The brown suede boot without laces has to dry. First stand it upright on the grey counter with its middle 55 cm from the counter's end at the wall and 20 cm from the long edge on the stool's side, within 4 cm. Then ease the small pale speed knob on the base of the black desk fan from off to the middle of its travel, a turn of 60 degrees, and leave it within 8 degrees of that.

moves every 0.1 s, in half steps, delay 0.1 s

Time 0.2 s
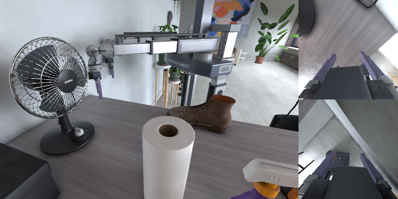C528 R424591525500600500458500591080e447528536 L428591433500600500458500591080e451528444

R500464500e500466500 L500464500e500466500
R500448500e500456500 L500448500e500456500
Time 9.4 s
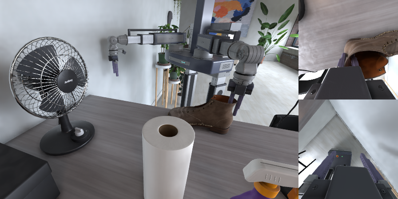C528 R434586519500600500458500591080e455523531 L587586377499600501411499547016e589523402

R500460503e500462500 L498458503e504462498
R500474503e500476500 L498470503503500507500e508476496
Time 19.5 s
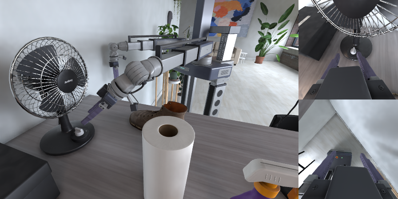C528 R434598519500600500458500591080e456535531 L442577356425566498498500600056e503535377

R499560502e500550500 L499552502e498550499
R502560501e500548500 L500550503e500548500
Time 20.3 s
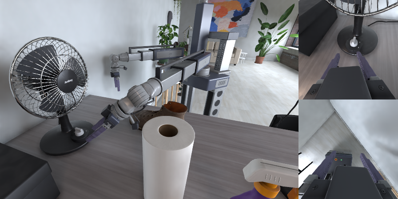C528 R434618519500600500458500591080e456555531 L442596355424565498498500600056e504555377

R500498503
L499496502
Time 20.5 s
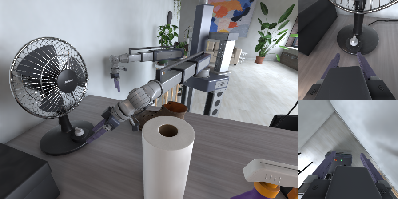C528 R433619519500600500458500591080e455556531 L442597355423564498498500600056e504556377

hold
hold
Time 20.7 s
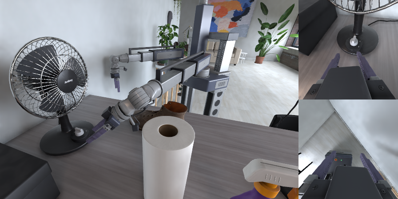C528 R433619519500600500458500591080e455556531 L442597355423564498498500600056e504556377

L497498515500490500500
L490498527500478500500
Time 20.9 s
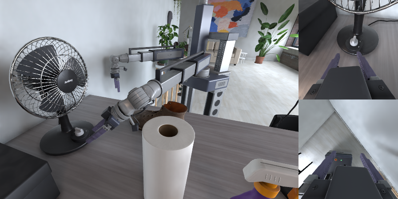C528 R433619519500600500458500591080e455556531 L441597355423564498498500600056e503556377

L479498539500466500500
L469498539500462500500
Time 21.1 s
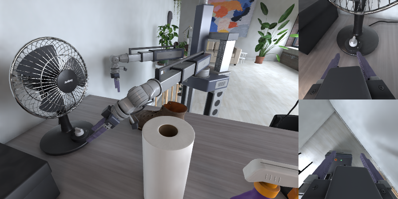C528 R433619519500600500458500591080e455556531 L441597358424564494492500600056e503556382

L461498531500460500500
L457498518500460500500
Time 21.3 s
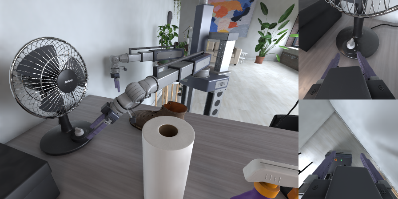C528 R433619519500600500458500591080e455556531 L438597361425565484479500598056e500556391

L457496506499464502500
L460496494499472502500
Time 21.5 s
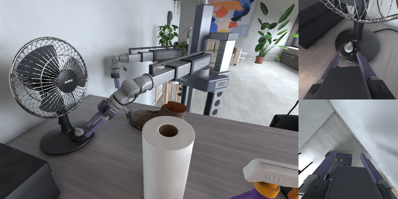C528 R433619519500600500458500591080e455556531 L434597363428565474466500594056e495556398

L468496489500480500500
L478498489500488500500
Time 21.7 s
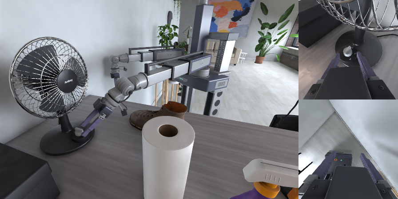C528 R433619519500600500458500591080e455556531 L429597363431564467456500590056e490556402

L488496496
R502498501
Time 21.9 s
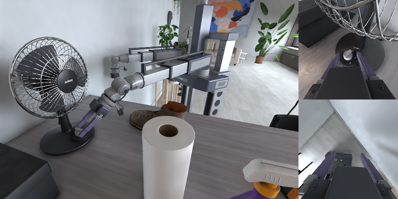C528 R433619519500600500458500591080e455556531 L427597362433565463452500588056e486556402

hold
L502498501500500500460
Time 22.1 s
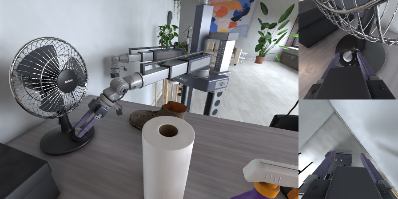C528 R433619519500600500458500591080e455556531 L426597362433564463452500587056e486556402

L502498501500500500460
L500498500500500500460
hold
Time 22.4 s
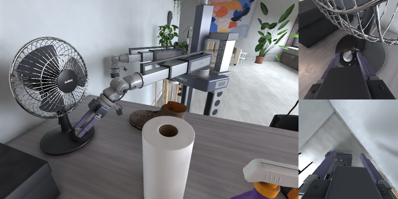C528 R433619519500600500458500591080e455556531 L426597361433564463451500587056e486556402

L502498501500500500460
L502498501500500500461
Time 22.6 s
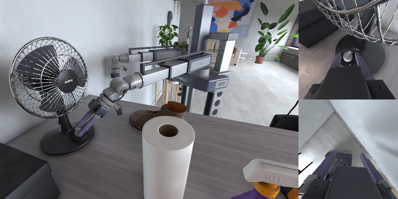C528 R433619519500600500458500591080e455556531 L426597361433564463451500587040e486556402

hold
hold
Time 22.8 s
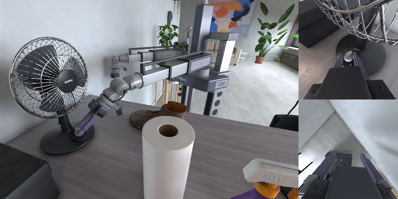C528 R433619519500600500458500591080e455556531 L426597361433564463451500587031e486556402

hold
L499496504500508500500
L499498504500518500500
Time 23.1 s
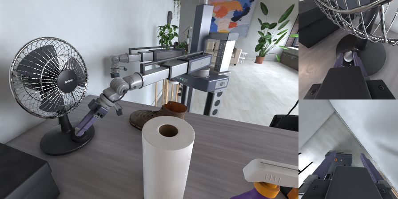C528 R433619519500600500458500591080e455556531 L426597361433564463451500587031e486556402

L499498504500530500500
L499498504500536500500
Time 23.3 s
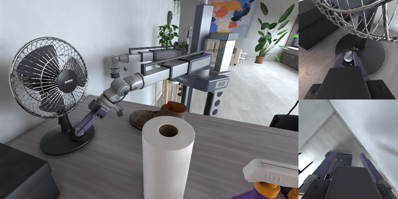C528 R433619519500600500458500591080e455556531 L426597361431564468458500591031e487556400

L499498504500538500500
L501498506500540500500
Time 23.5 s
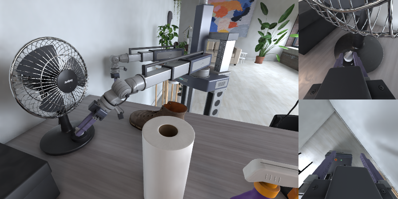C528 R433619519500600500458500591080e455556531 L426597361427564477470500595031e488556396

L501498506500540500500
L501498506500540500500
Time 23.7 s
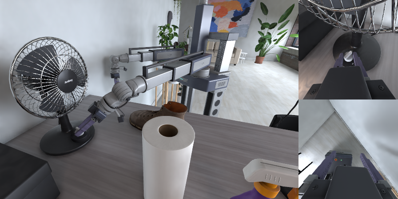C528 R433619519500600500458500591080e455556531 L426597361425564487484500599031e490556390

L501498506500540500500
L499496504502540501500
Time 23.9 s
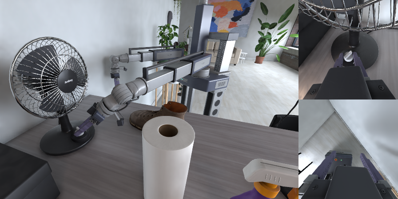C528 R433619519500600500458500591080e455556531 L426597362423564497497501600031e490556384

L499496504502540501500
L500496503503538500500
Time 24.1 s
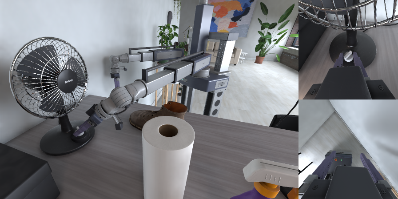C528 R433619519500600500458500591080e455556531 L426597362424564508511501599031e490556378

L500498503501538498500
L500498503500538500500
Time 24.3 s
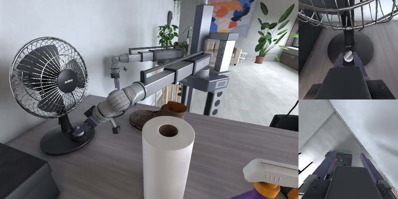C528 R433619519500600500458500591080e455556531 L426597362425564518524500597031e488556372

L500498503500536500500
L500498503500530500500
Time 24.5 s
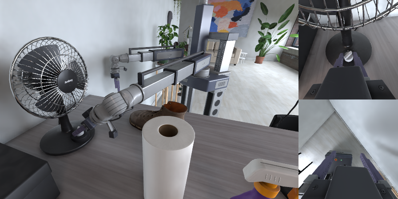C528 R433619519500600500458500591080e455556531 L426597362429564528537500593031e486556366

L500498503500524500500
L500498503500516500519
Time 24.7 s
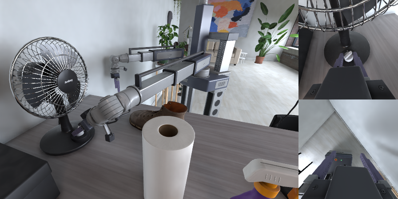C528 R434619519500600500458500591080e455556531 L426597362432564535546500589031e484556361

L500498503500510500500
hold
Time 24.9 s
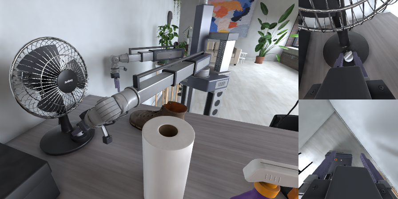C528 R434619519500600500458500591080e456556531 L426597362434564539551500586031e483556359

hold
hold
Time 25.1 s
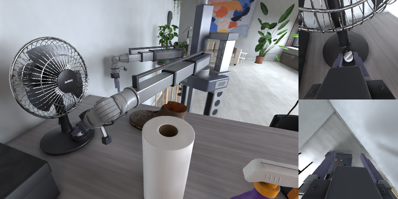C528 R433619519500600500458500591080e456556531 L426597362434564540552500586040e482556358

hold
L503498500500500500506
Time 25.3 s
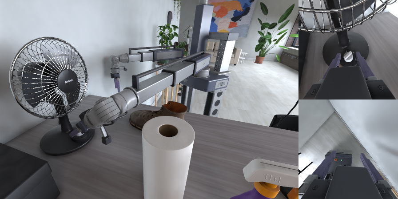C528 R433619519500600500458500591080e455556531 L426597362434564539552500586050e482556358

L515498493
L533496482
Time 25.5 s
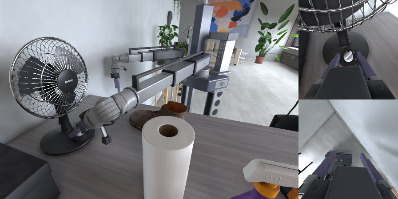C528 R433619519500600500458500591080e455556531 L427597362434564539552500586056e482556358

L554496473
L570496471
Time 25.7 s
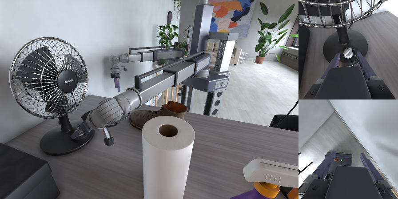C528 R433619519500600500458500591080e455556531 L430597360434564539552500586056e485556357

L580496478
L583496491
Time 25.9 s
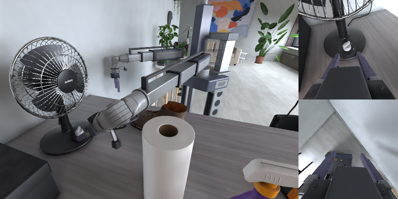C528 R433619519500600500458500591080e455556531 L438597357434564539552500586056e491556354

L574498499
L563498506
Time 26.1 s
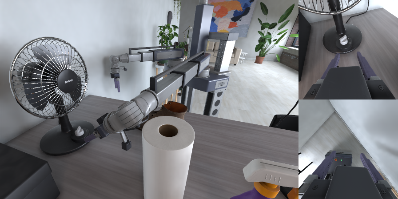C528 R433619519500600500458500591080e455556531 L446597356434564539552500586056e498556353

L539498504
hold
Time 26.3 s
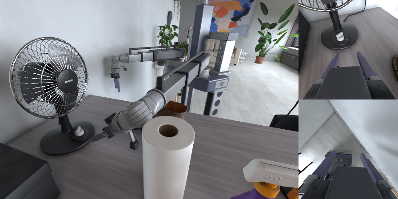C528 R433619519500600500458500591080e455556531 L451597357434564539552500586056e504556354

hold
hold
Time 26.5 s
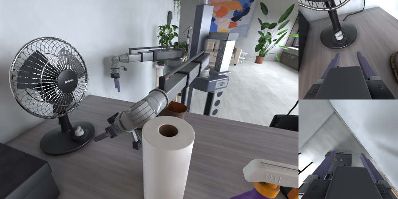C528 R434619519500600500458500591080e455556531 L452597357434564539552500586056e506556354

L500498503
hold
